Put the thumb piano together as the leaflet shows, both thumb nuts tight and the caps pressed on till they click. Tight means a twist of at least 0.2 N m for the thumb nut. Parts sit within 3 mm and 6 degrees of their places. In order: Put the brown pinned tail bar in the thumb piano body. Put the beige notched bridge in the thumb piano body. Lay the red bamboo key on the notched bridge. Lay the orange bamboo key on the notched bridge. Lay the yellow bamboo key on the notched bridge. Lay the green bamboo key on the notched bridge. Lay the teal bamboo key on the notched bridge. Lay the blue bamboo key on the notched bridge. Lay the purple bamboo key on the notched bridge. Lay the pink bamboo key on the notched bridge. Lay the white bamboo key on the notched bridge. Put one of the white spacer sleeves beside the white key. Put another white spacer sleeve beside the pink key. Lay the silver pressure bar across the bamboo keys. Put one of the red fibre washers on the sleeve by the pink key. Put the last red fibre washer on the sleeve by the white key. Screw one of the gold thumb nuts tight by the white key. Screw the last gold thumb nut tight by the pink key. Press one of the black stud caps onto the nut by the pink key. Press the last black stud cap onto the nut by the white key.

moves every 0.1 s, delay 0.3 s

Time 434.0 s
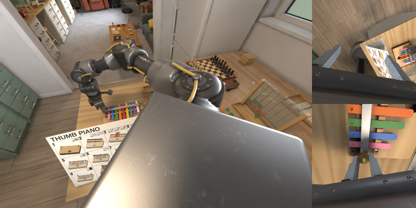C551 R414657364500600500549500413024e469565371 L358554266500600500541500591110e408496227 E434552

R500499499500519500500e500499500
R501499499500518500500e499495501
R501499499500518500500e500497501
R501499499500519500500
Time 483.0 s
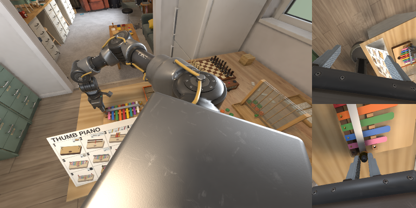C551 R414655364500600500526500403020e468557371 L358555266500600500541500591110e408497226 E434552

hold
hold
R501489500
R503479500500498500500
R511472500500496500500
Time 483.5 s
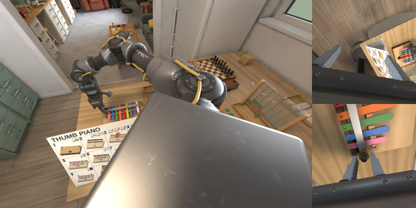C551 R414654364500600500526500403030e468557371 L358555266500600500541500591110e408497226 E434552

R522474499500494500500
R534484500500492500500
R543496500500492500500
R547501502500492499500e538496518
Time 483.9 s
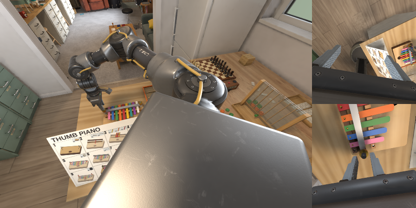C551 R416647364500600500528500404030e471553374 L358555266500600500541500591110e408497227 E434552

R548501502500492499500e539496516
R547501501499492500500e541498515
R548500501500492500500
R548501501500491499500
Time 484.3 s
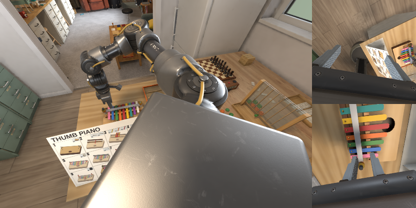C551 R432643364500600500539501408030e485550381 L358554266500600500541500591110e408496227 E434552

R549502502500491499500
R547503502499492500500
R549504501499492500500
R548503501500492500500
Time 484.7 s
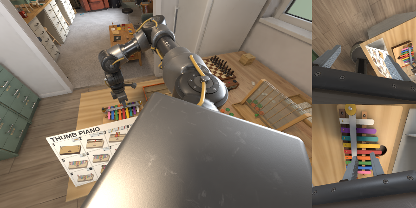C551 R452643365500600500550501413030e502549387 L358554266500600500541500591110e408496227 E434552

R548503500500492499500
R547506497500492499500e543501497
R546510493500492500500e541501495
R544513490500492500500
